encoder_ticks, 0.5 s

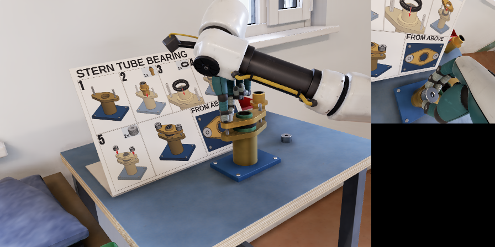R joints 14 1 99 -38 -108 76, 412 -338 146, 0 1 -100, 0 -100 -1, 19, tips 15 28 124, 24 62 125, 6 63 125, -10 40 62, -21 40 55. Torso joints 457. Base. Camera 340 350 383, 22 -91 -34, -98 -20 -9
2212,2054,3170,1610,816,2911,19,15,28,124,24,62,125,6,63,125,-10,40,62,-21,40,55,457,0,0,2048

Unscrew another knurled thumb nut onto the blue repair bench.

2178,2062,3222,1642,870,2817,5,16,43,119,22,52,122,6,55,122,-10,40,57,-21,40,52,457,0,0,2048
